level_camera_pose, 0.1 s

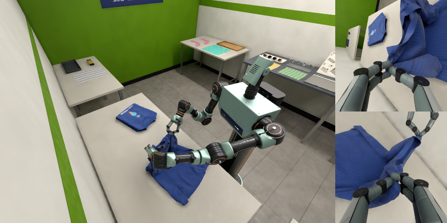R 18 883 745, -44 67 -59, -87 -48 10, 0, tips 0 -5 142, 12 7 144, -12 8 144. L -119 855 573, -33 66 68, 56 71 -42, 0, tips 0 4 141, 12 -8 145, -12 -6 144. Base. Camera 1895, 0 67 75, 100 0 0
R504721436456567441413452510000t500500500i500500500m500500500 L470714393467566568556571458000t500500500i500500500m500500500 B500500500

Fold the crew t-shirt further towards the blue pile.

R502722437457568441412453510000t500520488i500482491m500483492 L468715394468566567557571458000t500481488i500519491m500516492 B528476486
